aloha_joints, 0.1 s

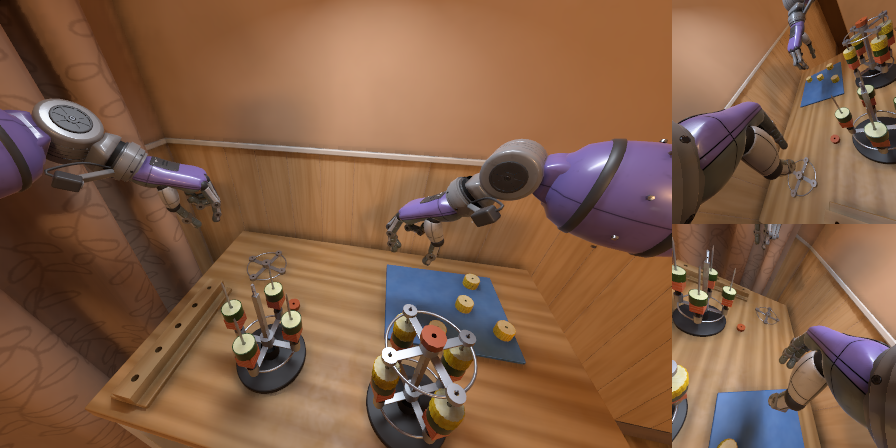R joints 103 57 -89 106 91 -55 0, 484 -149 212, 0 0 -100, 65 76 0, 50, tips 15 14 124, 23 79 125, 7 79 125, -10 40 66. L joints -55 120 64 81 139 -56 -64, 524 261 262, 13 -10 -99, -36 92 -14, 10, tips 15 -29 124, 15 -65 125, 7 -43 74, -10 -40 66. Torso joints 519. Base. Camera 115 0 533, 82 0 -57, 0 -100 0
[-0.953, 2.101, 1.122, 1.421, 2.421, -0.986, -1.110, 0.10, 0.015, -0.029, 0.124, 0.015, -0.065, 0.125, 0.007, -0.043, 0.074, -0.010, -0.040, 0.066, 1.799, 0.990, -1.548, 1.853, 1.585, -0.957, 0.003, 0.52, 0.015, 0.014, 0.124, 0.023, 0.079, 0.125, 0.007, 0.079, 0.125, -0.010, 0.040, 0.066, 0.519, 0.000, 0.000, 0.000]

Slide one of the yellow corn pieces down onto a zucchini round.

[-0.952, 2.101, 1.121, 1.421, 2.421, -0.986, -1.109, 0.10, 0.015, -0.029, 0.125, 0.015, -0.065, 0.125, 0.006, -0.043, 0.074, -0.010, -0.040, 0.066, 1.757, 1.063, -1.545, 1.794, 1.662, -0.936, -0.179, 0.52, 0.015, 0.014, 0.124, 0.023, 0.079, 0.125, 0.007, 0.080, 0.125, -0.010, 0.040, 0.066, 0.519, 0.000, 0.000, 0.000]
